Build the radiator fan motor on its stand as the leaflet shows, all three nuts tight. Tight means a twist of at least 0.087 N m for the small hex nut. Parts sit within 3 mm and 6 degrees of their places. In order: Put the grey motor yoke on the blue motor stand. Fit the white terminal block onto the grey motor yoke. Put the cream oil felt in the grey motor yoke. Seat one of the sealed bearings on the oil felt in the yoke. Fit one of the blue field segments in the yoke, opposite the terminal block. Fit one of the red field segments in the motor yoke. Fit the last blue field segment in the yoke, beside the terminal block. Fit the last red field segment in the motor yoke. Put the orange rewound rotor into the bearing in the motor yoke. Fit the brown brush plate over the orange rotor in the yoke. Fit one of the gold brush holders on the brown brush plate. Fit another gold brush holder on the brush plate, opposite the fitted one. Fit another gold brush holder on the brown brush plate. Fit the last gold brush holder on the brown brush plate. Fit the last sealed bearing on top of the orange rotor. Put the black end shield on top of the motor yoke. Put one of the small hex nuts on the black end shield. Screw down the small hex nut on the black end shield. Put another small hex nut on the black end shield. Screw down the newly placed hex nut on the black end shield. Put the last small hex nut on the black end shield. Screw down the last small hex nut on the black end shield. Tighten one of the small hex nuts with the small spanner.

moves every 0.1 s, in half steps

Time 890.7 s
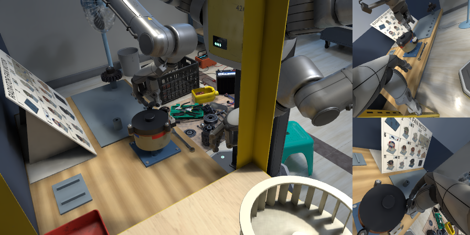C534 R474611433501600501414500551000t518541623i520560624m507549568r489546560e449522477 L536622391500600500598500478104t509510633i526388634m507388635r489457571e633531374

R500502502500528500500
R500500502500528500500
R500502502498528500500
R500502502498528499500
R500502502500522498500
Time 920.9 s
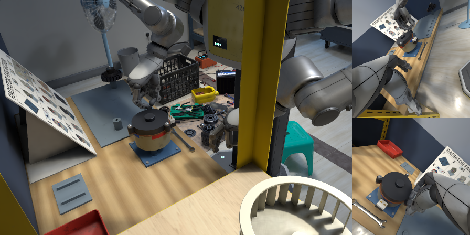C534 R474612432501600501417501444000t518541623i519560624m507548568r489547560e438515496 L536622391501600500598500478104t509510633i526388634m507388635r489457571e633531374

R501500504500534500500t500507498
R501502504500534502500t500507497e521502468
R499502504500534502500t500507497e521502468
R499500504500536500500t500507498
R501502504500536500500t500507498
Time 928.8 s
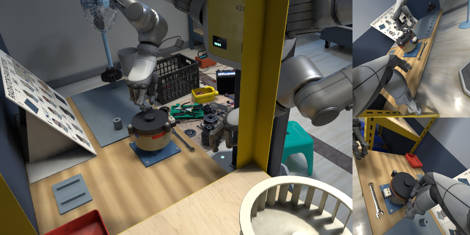C534 R475612432499600501461501408008t517534623i518568623m507547580r489544571e433514508 L536623391501600500598500478104t509510633i526388634m507388635r489457571e633531374

R499500502500474498500e489506523
R499498502500484498500
hold
R500498502
hold
Rt500502499i500499500
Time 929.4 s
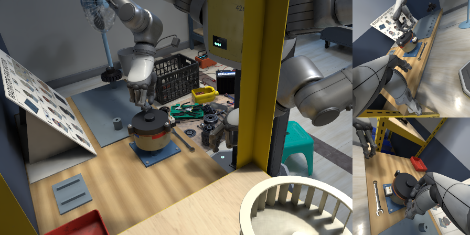C534 R475612432500600501470501405008t517534623i518568623m507547580r489544571e431515511 L536622391500600500598500478104t509510633i526388634m507388635r489457571e633531374

Rt501506500i501496501
hold
Rt501505500i501495500
Rt501505500i500494500
Rt501505500i500494500
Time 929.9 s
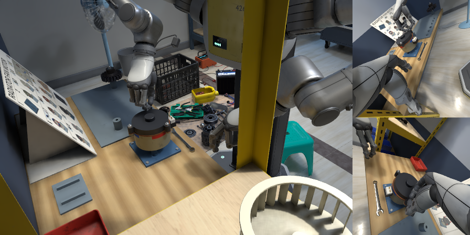C534 R475612432500600501470501405000t518540623i519561624m507547580r489544571e431515511 L536622391501600500598500478104t509510633i526388634m507388635r489457571e633531374

Rt500501500i500495500
Rt500503499i500497498
Rt501506497i501494496m500500497r500500497
Rt501508497
Rt501508497m500500496r500500497
Rm500500497r500500497
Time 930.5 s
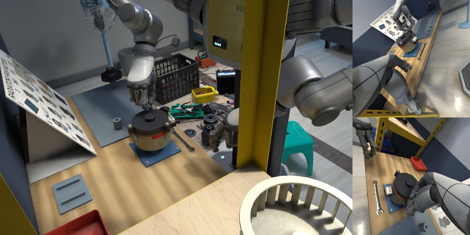C534 R475612432500600501470501405000t518541623i519560624m507547577r489544568e431515511 L536622391501600500598500478104t509510633i526388634m507388635r489457571e633531374

Rt501505498i501495497m500500497r500500497
Rt501504498i501497498m500500497r500500497
Rm500500497r500501498
Rm500500499
Rt500504499r500501500
hold
R500498502500510500500
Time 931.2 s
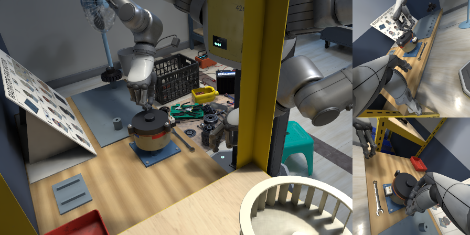C534 R475612432500600501470501405000t518541622i519561624m507547573r489545565e431515511 L535622391501600500598500478104t509510633i526388634m507388635r489457571e633531374

R500500502500522500500
R500500502498526500500
R501500504498528500500
R501500504500530500500t501505498i500496498
R500500502500530500500t501506498i501495498m500500499r500500499
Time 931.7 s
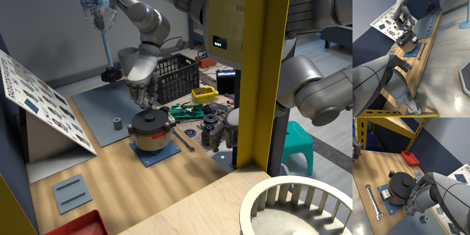C534 R474612432500600501448501414000t518541623i519561624m507547573r489545565e434515506 L536622391501600500598500478104t509510633i526388634m507388635r489457571e633531374

R501500504500532502500
R499500504500532502500t501507498i501494498m500501498r500501498
R500500502500532500500i501493497m500501497r500501498
R500500502500534500500r500501497e518498467
R501500504500534500500m500501498r500501498
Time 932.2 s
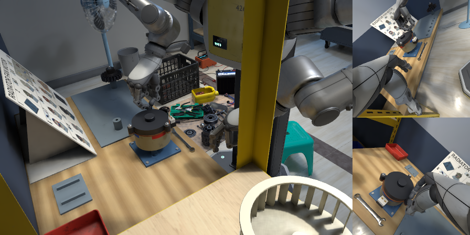C534 R474612432500600501425500434000t518541623i520560624m507548570r489546562e438514498 L536622391501600500598500478104t509510633i526388634m507388635r489457571e633531374

R501500504500534500500
R501500504500534500500
R501500504500534500500
R501500504500534500500
R501500504500536500500
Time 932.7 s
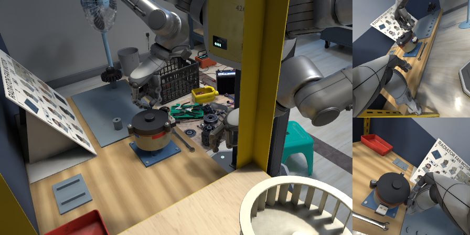C534 R474612433501600500408501462000t518541623i520561624m507549569r489547561e442515490 L536622391501600500598500478104t509510633i526388634m507388635r489457571e633531374

R501500504500536500500
R501500504500534500500
R501500504500534500500
R501500504502536500500
R501500504502534500500e516508475
